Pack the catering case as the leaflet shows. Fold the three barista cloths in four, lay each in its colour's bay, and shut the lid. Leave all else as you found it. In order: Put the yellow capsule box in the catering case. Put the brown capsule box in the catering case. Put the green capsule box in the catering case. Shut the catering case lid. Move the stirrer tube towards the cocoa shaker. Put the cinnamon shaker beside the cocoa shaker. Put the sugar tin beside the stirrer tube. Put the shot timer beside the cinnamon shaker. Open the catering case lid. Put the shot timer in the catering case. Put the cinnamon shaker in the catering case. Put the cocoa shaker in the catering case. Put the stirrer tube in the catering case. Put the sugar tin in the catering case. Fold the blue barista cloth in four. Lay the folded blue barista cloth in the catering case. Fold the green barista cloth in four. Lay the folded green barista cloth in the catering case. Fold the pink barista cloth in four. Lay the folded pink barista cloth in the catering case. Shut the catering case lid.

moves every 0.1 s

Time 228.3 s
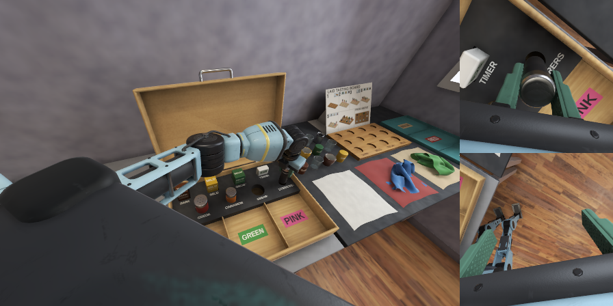C542 R638556271500600500590500456110e622502196 L560636361515598513566500425034e482571324 E526543

L499501500
hold
hold
L499501500
hold
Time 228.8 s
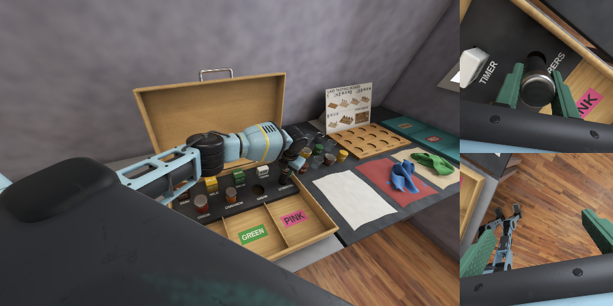C542 R638556271500600500590500456110e622502196 L560636361515598513566500425034e482571324 E526543

L500500501
hold
hold
L501500500
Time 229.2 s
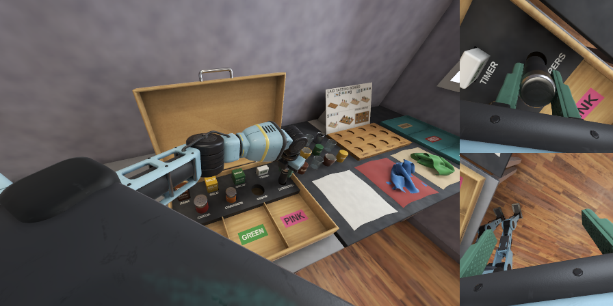C542 R638556271500600500590500456110e622502196 L560636362515598513566500425034e482571324 E526543

L504501501
L505503501
L504504501
L502505501
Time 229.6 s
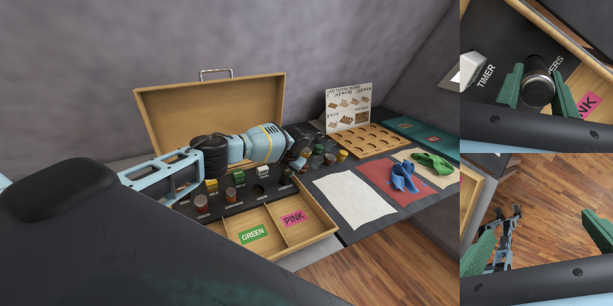C542 R638556271500600500590500456110e622502196 L562637362515598512566500425034e485571322 E526543

L501505501
L500505501
L500505500
L500505500
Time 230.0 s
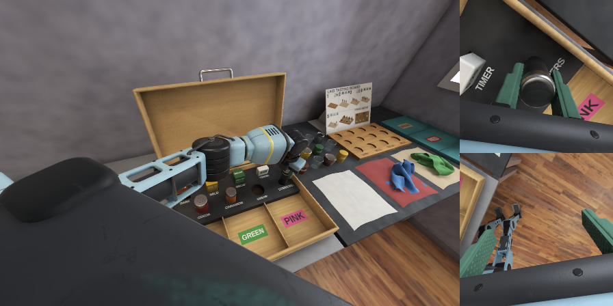C542 R638556271500600500590500456110e622502196 L562639362515598513566500425034e486572321 E526543

L500500500
hold
L501497501
hold
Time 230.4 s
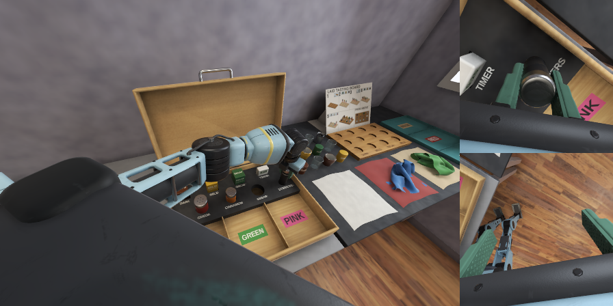C542 R638556271500600500590500456110e622502196 L562639362514598512566500425034e486572321 E526543

hold
hold
hold
hold
L500500499
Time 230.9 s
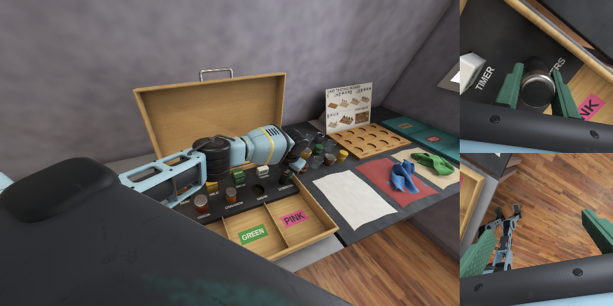C542 R638556271500600500590500456110e622502196 L562639362514598513566500425034e486572321 E526543

L500501499
L500503500
L500504500
L501505499
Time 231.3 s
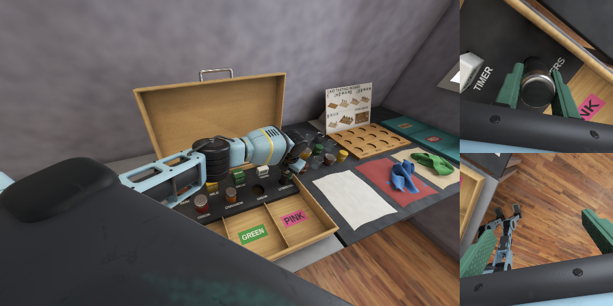C542 R638556271500600500590500456110e622502196 L562641362515598513566500425034e486573321 E526543

L501503500
L501503500
L501503500
L501504500
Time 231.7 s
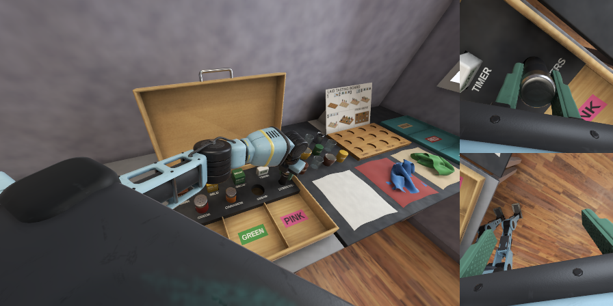C542 R638556271500600500590500456110e622502196 L562642362514598513566500425034e487573320 E526543

L501504500
L501504500
L501503500
L501504500
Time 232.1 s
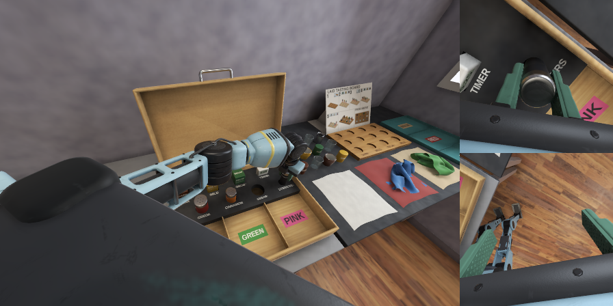C542 R638556271500600500590500456110e622502196 L562643362514598513566500425034e487574320 E526543

L500504500
L500503500
L500503500
L501503500
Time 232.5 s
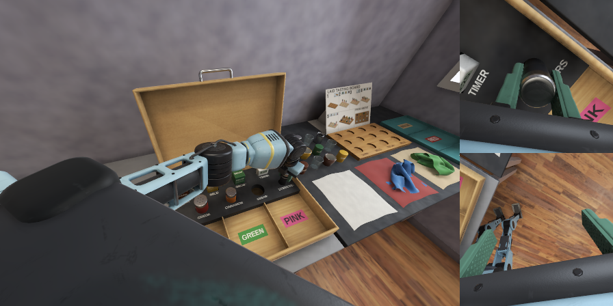C542 R638556271500600500590500456110e622502196 L562645362515598513566500425034e487574319 E526543

L501503500
L501503500
L501504500
L501504500
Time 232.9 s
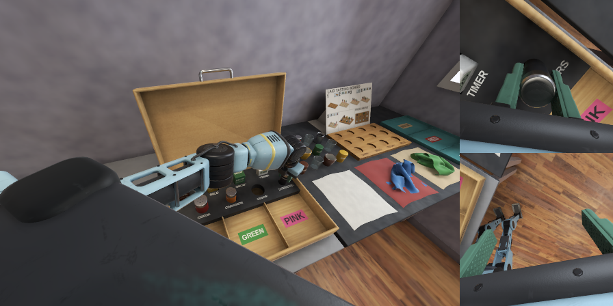C542 R638556271500600500590500456110e622502196 L562646362514598513566500425034e488575318 E526543

L500500500
hold
hold
hold
hold
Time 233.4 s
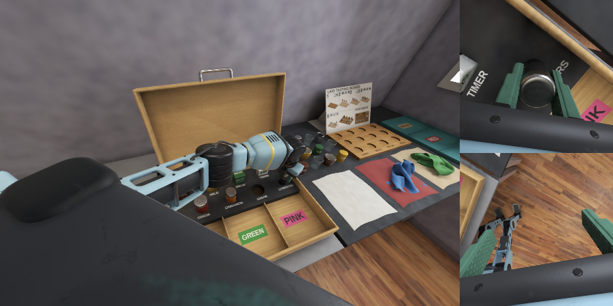C542 R638556271500600500590500456110e622502196 L562646362515598513566500425034e488575319 E526543

hold
L501500500500500500514
L501500500500500500512
hold
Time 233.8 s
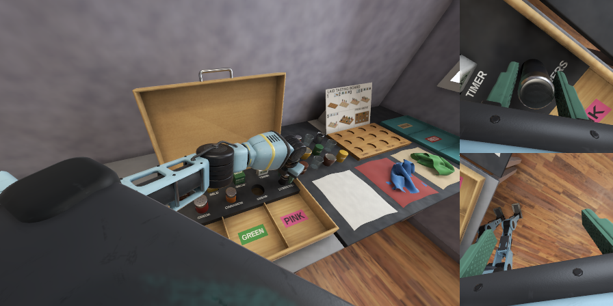C542 R638556271500600500590500456110e622502196 L562646362515598513566500425046e488575318 E526543

hold
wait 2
L495481498
L490461495500500500504
L482455495
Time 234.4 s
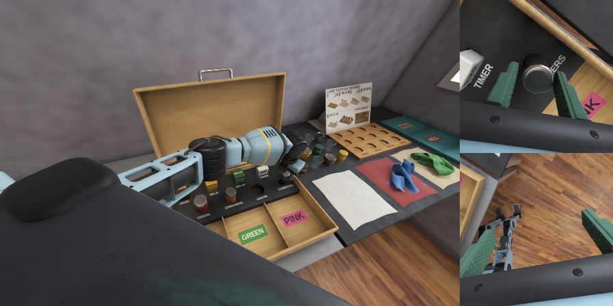C542 R638556271500600500590500456110e622502196 L560637361515598513566500425049e481572324 E526543

L476460493500500500504
L471462494
L468464495499500500503e462484518
L463470495498498501500e460486516
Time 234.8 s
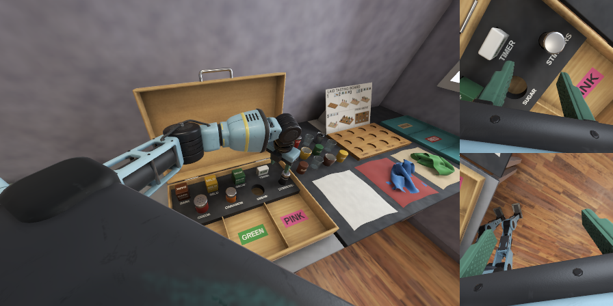C542 R638556271500600500590500456110e622502196 L550623359515598514566500425056e465567333 E526543

L459478494498496501503e459491512
L455486492498494501500
L453487492498492501503
L452492490498492502500
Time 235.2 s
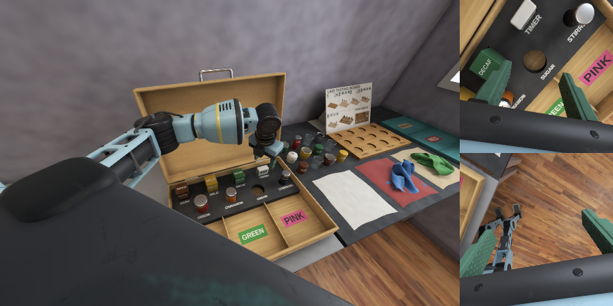C542 R638556272500600500590500456110e622502196 L529613356513598513572499431062e446564338 E526543

L451493490498492502500
L451494490498491502500
L450495489497491502505
L451494489497492502500e456494494
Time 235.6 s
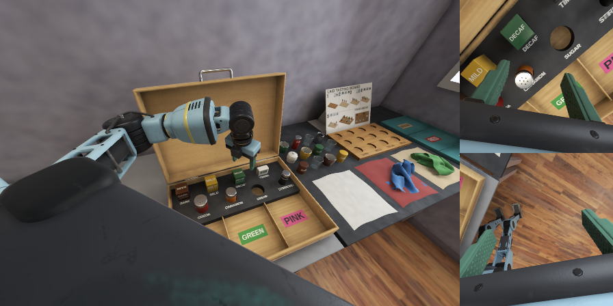C542 R638556271500600500590500456110e622502196 L508610351510599512581499441067e426564337 E526543

L451493490498492502503e457492491
L451493490498491502500e457493488
L452492489498491502500e458492485
L452494490497491502500e458493483
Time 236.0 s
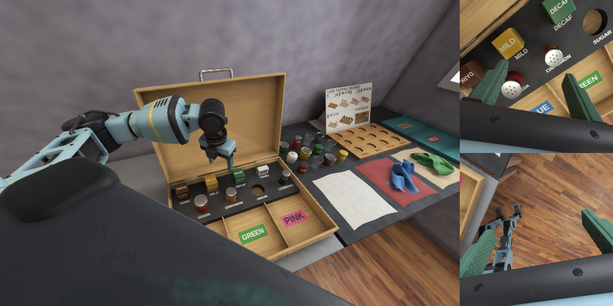C542 R638556272500600500590500456110e622502196 L490607347507599511587500450070e407561332 E526543

L452495491497491501503e458492480
L451498492497490501500
L451499492498489501500
L451500492498489501500
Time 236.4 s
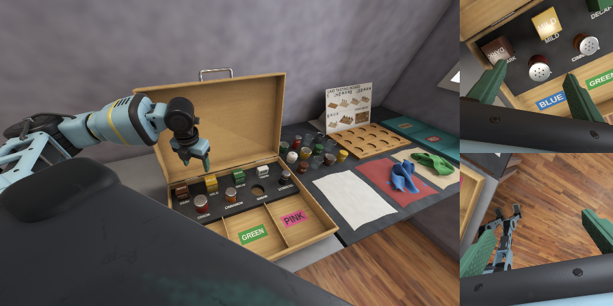C542 R638556271500600500590500456110e622502196 L465605343504600508594499465073e389557321 E526543

L452500493497490501503
L452500492497490501500
L451500492497489501500
L452500492497489501500
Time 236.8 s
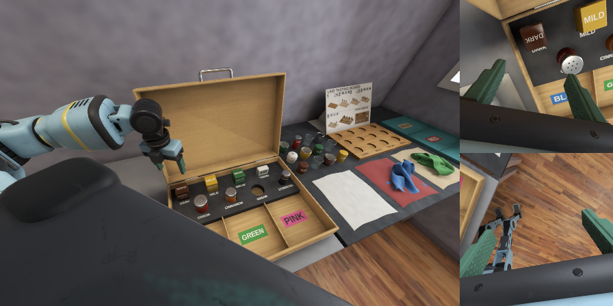C542 R638556271500600500590500456110e622502196 L444605339502600504598499481076e373551305 E526543

L452501492498489501503
L452502492498489501500
L452502493497489500500
L453504497498487500500e486488464
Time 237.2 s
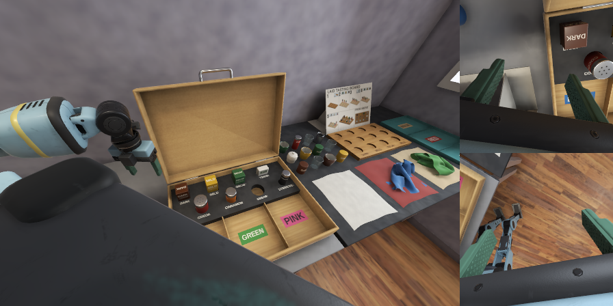C542 R638556271500600500590500456110e622502196 L423606336501600501600499498079e363544288 E526543

L454506501499485501500
L455508503500485501500
L455511504500484500503
L455512505500484500500
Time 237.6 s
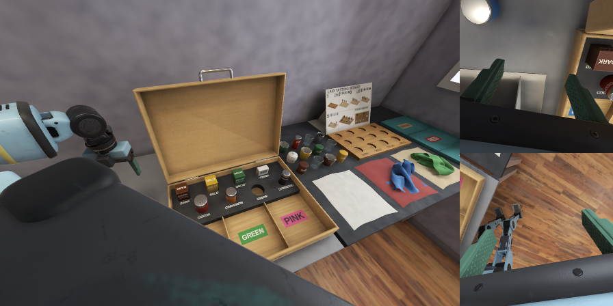C542 R638556272500600500590500456110e622502196 L403610337501600500598500521082e359540275 E526543

L454513505500484500500
L455513506500484500500e498499488
L457515506500484501500e499502493
L463521505501487501500
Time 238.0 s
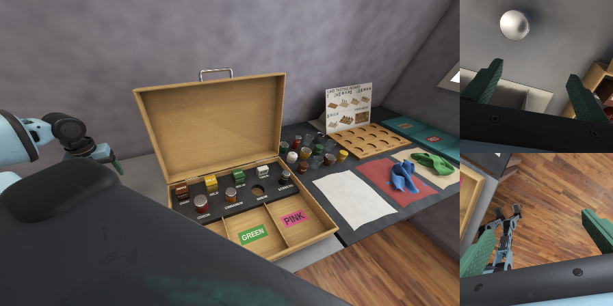C542 R638556271500600500590500456110e622502196 L383616339501600499590500544082e358538270 E526543

L469528504501491501505
L477535503500495500500
L485538502
L492524501500500501497
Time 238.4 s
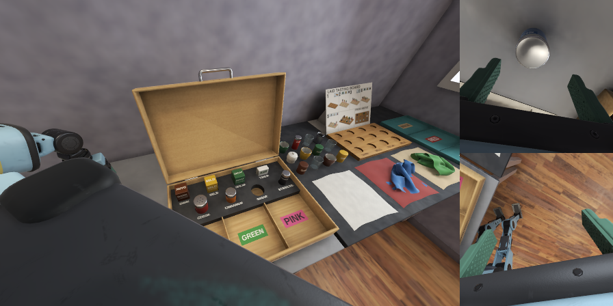C542 R638556271500600500590500456110e622502195 L372630341501600499585500552087e359540274 E526543

L498507501
hold
hold
hold
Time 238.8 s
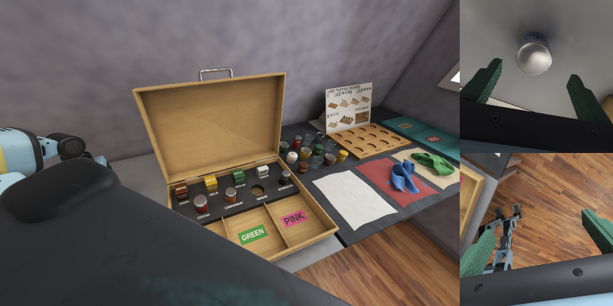C542 R638556271500600500590500456110e622502195 L371632341500600500585500552084e359540275 E526543

hold
hold
hold
hold
L501500499
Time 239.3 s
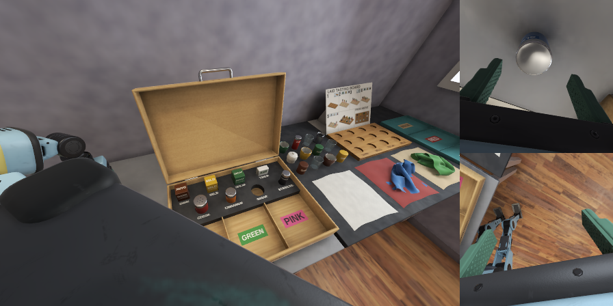C542 R638556271500600500590500456110e622502195 L372632341500600500585500552084e359540274 E526543

hold
L500500500
hold
L500502500500500499503
L498514499
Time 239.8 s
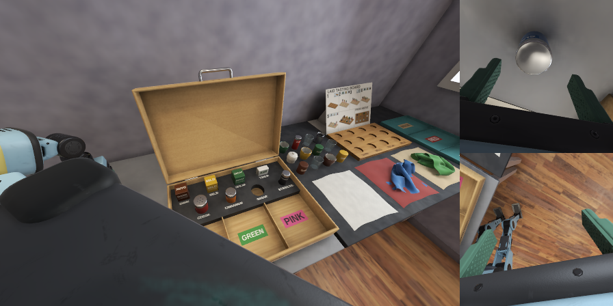C542 R638556271500600500590500456110e622502195 L372633341500600500585500552087e359540274 E526543

L497527499500500500495
L497533498
L498533498501500500493
L498533499
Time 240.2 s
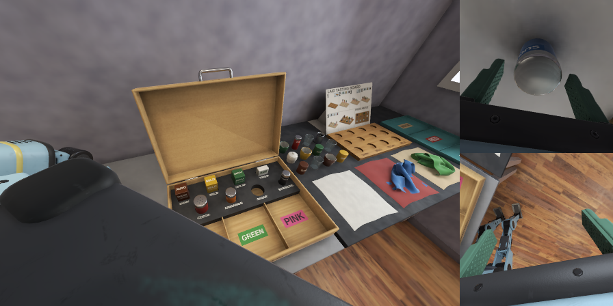C542 R638556271500600500590500456110e622502195 L370646340500600500585500552079e360543280 E526543

L498531500
L499519501
hold
hold
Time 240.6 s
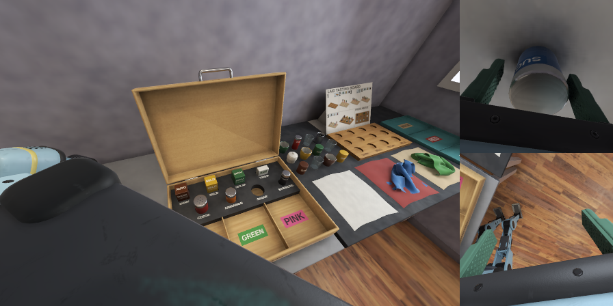C542 R638556271500600500590500456110e622502195 L370654340500600500585499552079e361546285 E526543

hold
L500500500500500500460
L500500500500500500460
L500500500500500500460
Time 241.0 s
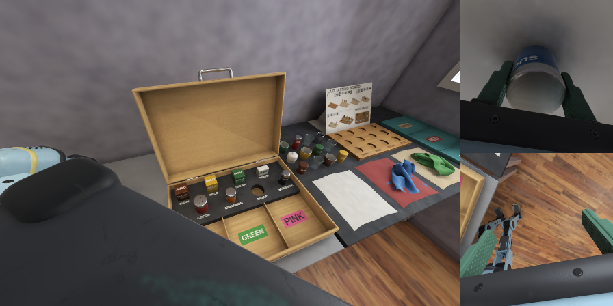C542 R638556271500600500590500456110e622502195 L370654340500600500585499552058e361546285 E526543

L500500500500500500460
L500500500500500500490
L500500500500500500490
L500500500500500500490
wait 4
L501479499
L502459499e492489475
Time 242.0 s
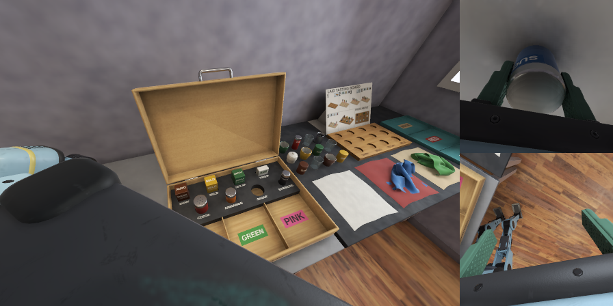C543 R638556271500600500590500456110e622502195 L370651340500600500585500552058e361544282 E526543

L504451498500501500500
L509454498500502500500
L516458497499505500500
L523459497499509500500
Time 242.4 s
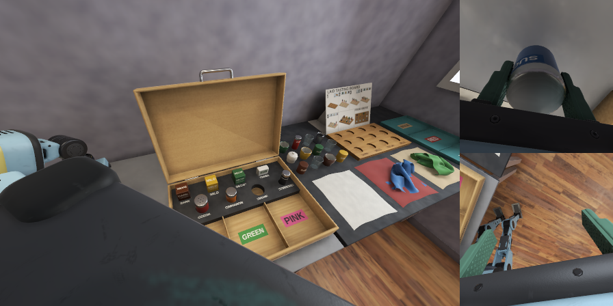C542 R638557272500600500590500456110e622502196 L375631340500600501587500549058e359540273 E526543

L528461495499510500500
L531463495500510500500
L535468496500512500500e500501498
L537475497499513500500e501505505
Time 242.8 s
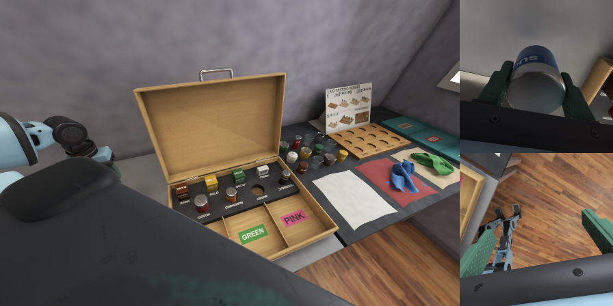C542 R638556272500600500590500456110e622502196 L388615337500600500594500534058e358538270 E526543

L541483500499515500500
L543489501500516500500
L546491499500516499500
L547492498500516499500
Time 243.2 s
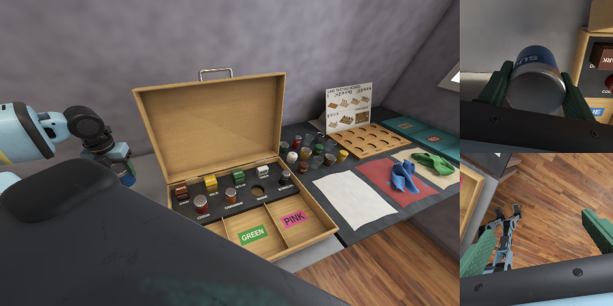C542 R638556271500600500590500456110e622502195 L406609336500600500599500511058e359540277 E526543

L546492498500516500500
L545493498500516500500
L545495500500515500500
L546497503500513500500
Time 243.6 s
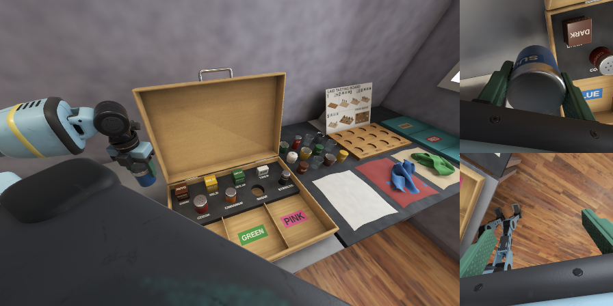C542 R638556271500600500590500456110e622502195 L427606336499600500599501487058e364545291 E526543

L548499504500511499500
L550501505500509499500
L550502506500509500500e533516543
L549503506500509500500e536513540
